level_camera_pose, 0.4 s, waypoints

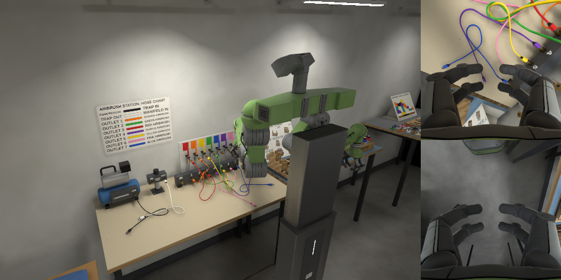R 850 788 1360, 0 100 0, -41 0 91, 25, tips 18 -21 131, 18 21 130, -18 21 131, -18 -21 131. L 179 785 1528, 0 100 1, -86 -1 52, 25, tips 18 21 131, 18 -21 131, -18 -21 131, -18 21 130. Base. Camera 982, -1 39 92, 100 3 0
R713697590500600500459500591025t500500500i500500500m500500500r500500500 L545696632500600501414499552025t500500500i500500500m500500500r500500500 B500500500

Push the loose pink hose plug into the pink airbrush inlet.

R713697589500600500459500591025i500501500r500499500 L550708608500600500466500594025r500500501
